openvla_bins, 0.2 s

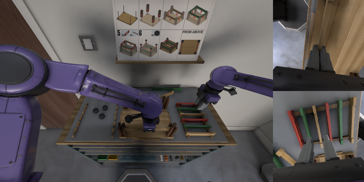R 354 81 558, 0 69 72, -1 72 -69, 26. L 53 193 508, 0 69 72, 0 -72 69, 7. Base. Camera 592, 0 -69 -72

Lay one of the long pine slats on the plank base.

128 128 128 128 128 128 72 128 138 138 128 128 128 0 128 128 128
